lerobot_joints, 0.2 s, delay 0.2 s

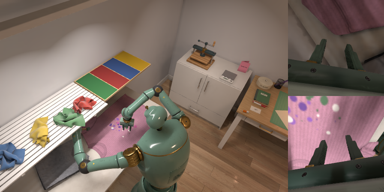R joints 134 -2 -115 100 139 -74 154, 422 56 889, 0 0 -100, -70 -71 0, 44. L joints 70 59 -47 86 98 -75 -91, 661 375 858, 53 -27 -81, -60 56 -57, 44. Torso joints 199. Base. Camera -397 663 2302, 52 -48 -70, -62 -78 8
{"right_j1.pos": 134.3, "right_j2.pos": -1.8, "right_j3.pos": -114.6, "right_j4.pos": 100.2, "right_j5.pos": 138.7, "right_j6.pos": -73.9, "right_j7.pos": 153.6, "right_grip.pos": 40, "left_j1.pos": 69.8, "left_j2.pos": 58.6, "left_j3.pos": -47.4, "left_j4.pos": 85.8, "left_j5.pos": 97.7, "left_j6.pos": -75.2, "left_j7.pos": -90.7, "left_grip.pos": 40, "t1.pos": 199.1, "forward.pos": 0.0, "left.pos": 0.0, "turn_left.pos": 0.0}

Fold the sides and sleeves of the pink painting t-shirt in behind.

{"right_j1.pos": 134.3, "right_j2.pos": -1.8, "right_j3.pos": -114.6, "right_j4.pos": 100.2, "right_j5.pos": 138.7, "right_j6.pos": -73.9, "right_j7.pos": 153.5, "right_grip.pos": 40, "left_j1.pos": 69.8, "left_j2.pos": 58.5, "left_j3.pos": -47.4, "left_j4.pos": 85.7, "left_j5.pos": 97.7, "left_j6.pos": -75.3, "left_j7.pos": -90.7, "left_grip.pos": 40, "t1.pos": 199.1, "forward.pos": 9.3, "left.pos": -14.4, "turn_left.pos": 1.2}
